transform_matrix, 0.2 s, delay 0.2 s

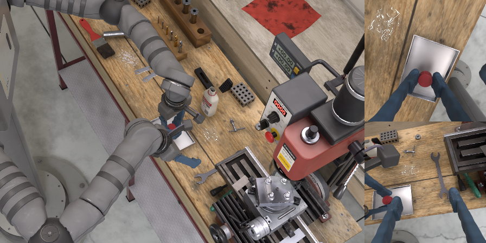R 606 -193 138, 52 28 -81, 48 -88 0, 94. L 577 -66 47, -1 0 -100, -78 -63 0, 25. Camera 454 -928 1543, 9 51 -86, 100 -5 8
right matrix: 0.708 0.480 0.518 0.606 0.386 -0.877 0.285 -0.193 0.591 -0.002 -0.807 0.138; gripper: 0.094
left matrix: 0.627 -0.779 -0.008 0.577 -0.779 -0.627 0.003 -0.066 -0.007 0.004 -1.000 0.047; gripper: 0.025

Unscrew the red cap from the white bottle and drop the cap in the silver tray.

right matrix: 0.712 0.479 0.514 0.606 0.388 -0.878 0.281 -0.196 0.586 -0.001 -0.810 0.138
left matrix: 0.625 -0.781 -0.005 0.577 -0.781 -0.625 0.001 -0.067 -0.004 0.003 -1.000 0.040; gripper: 0.017
